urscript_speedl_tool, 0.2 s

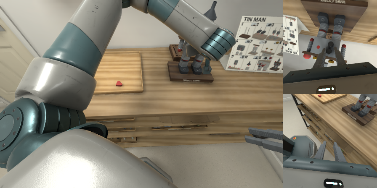R 391 400 133, -49 70 52, 73 0 68, 33. L 271 283 534, 21 47 86, -94 34 5, 35. Base. Head 36 51. Camera 1264, 0 78 63, 100 0 0

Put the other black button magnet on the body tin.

speedl(in_tool([0.000, 0.000, 0.000, 0.00, 0.00, 0.00]), a=5) # right
rq_move(190) # right
speedl(in_tool([0.001, -0.015, -0.004, 0.00, 0.00, 0.00]), a=5) # left
rq_move(186) # left
set_base([0.000, 0.000, 0.00])
set_head([0.00, 0.00])
